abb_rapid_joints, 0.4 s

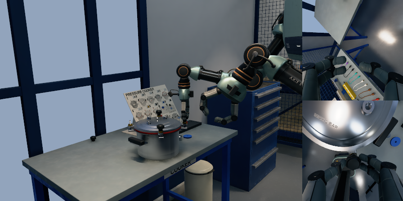R joints 29 -7 76 -7 -105 92, 562 -188 194, 0 -1 -100, -1 -100 1, 27, tips 0 -22 145, 12 22 146, -12 22 146. L joints -12 28 141 19 -90 21, 437 282 319, 58 0 -81, -81 0 -58, 25, tips 0 22 130, 12 -20 131, -12 -20 130. Torso joints 943. Base. Camera 439 1131 556, 21 -96 -20, -98 -21 -4
T_ROB_R: MoveAbsJ [28.5,-6.8,76.0,-6.6,-104.6,92.2], vmax, fine, tool0;
T_ROB_R: g_MoveTo 26.8;
T_ROB_R: Set_thumb [0.0,-22.2,145.4];
T_ROB_R: Set_index [11.5,21.8,146.4];
T_ROB_R: Set_middle [-11.5,21.6,146.4];
T_ROB_L: MoveAbsJ [-11.8,28.2,141.1,18.8,-90.1,21.4], vmax, fine, tool0;
T_ROB_L: g_MoveTo 24.8;
T_ROB_L: Set_thumb [0.0,21.7,129.9];
T_ROB_L: Set_index [11.5,-20.4,130.5];
T_ROB_L: Set_middle [-11.5,-20.0,130.1];
Set_torso [943.4];
Set_base [0.0,0.0,0.0];

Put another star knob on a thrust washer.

T_ROB_R: MoveAbsJ [28.8,-6.4,75.3,-5.8,-104.4,146.9], vmax, fine, tool0;
T_ROB_R: g_MoveTo 11.6;
T_ROB_R: Set_thumb [0.0,-11.5,142.1];
T_ROB_R: Set_index [11.5,13.7,144.4];
T_ROB_R: Set_middle [-11.5,13.4,144.3];
T_ROB_L: MoveAbsJ [-11.7,28.2,141.1,18.8,-90.2,21.4], vmax, fine, tool0;
T_ROB_L: Set_thumb [0.0,22.4,129.9];
T_ROB_L: Set_index [11.5,-20.5,130.4];
T_ROB_L: Set_middle [-11.5,-20.1,130.0];
Set_base [0.1,0.0,0.0];
